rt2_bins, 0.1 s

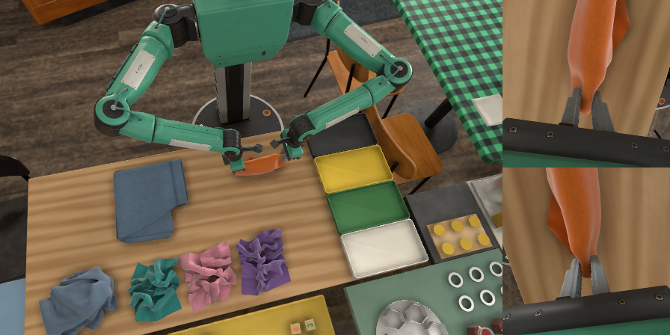R 500 -112 77, 0 14 -99, 100 0 0, 13. L 499 70 77, 0 -21 -98, -100 0 0, 16. Base. Camera 1035 -239 1293, -39 13 -91, 25 97 3

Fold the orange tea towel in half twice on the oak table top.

0 119 127 132 129 131 128 233 119 127 133 129 133 128 230 128 128 128
